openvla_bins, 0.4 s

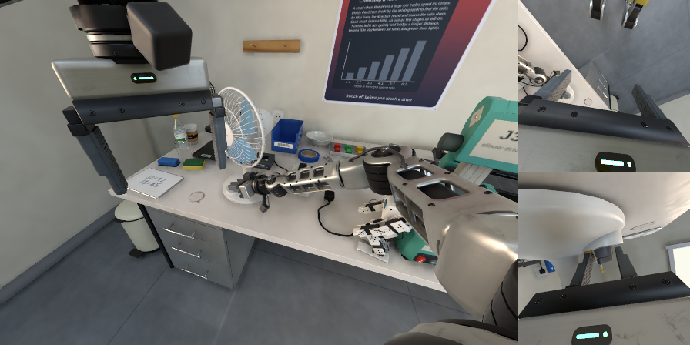R -90 47 704, -71 4 71, -62 43 -65, 41. L -108 -4 230, 0 83 56, -90 25 -37, 110. Camera 487, 0 -83 -56

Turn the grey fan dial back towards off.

143 128 110 128 136 133 102 128 128 128 128 128 128 255
